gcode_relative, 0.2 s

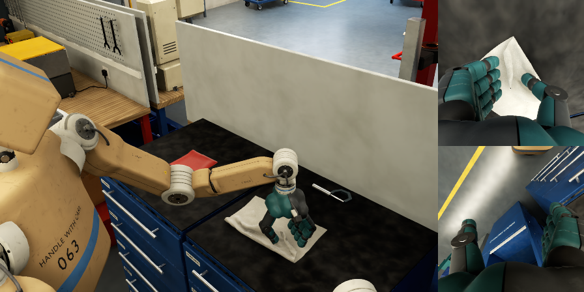R 660 -242 179, 0 0 -100, 0 100 0, 156, tips 0 -96 181, 43 93 184, 14 93 184, -14 93 184, -43 93 184. L 589 362 41, 1 0 -100, -96 -29 -1, 47, tips 0 37 181, 43 -35 183, 14 -35 183, -14 -35 183, -43 -35 183. Camera 522 -673 1001, -10 85 -52, 99 7 -7

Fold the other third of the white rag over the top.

T2 G91 G1 X0.4 Y0.2 Z-0.1 A0.0 B0.0 C0.0 S50.6
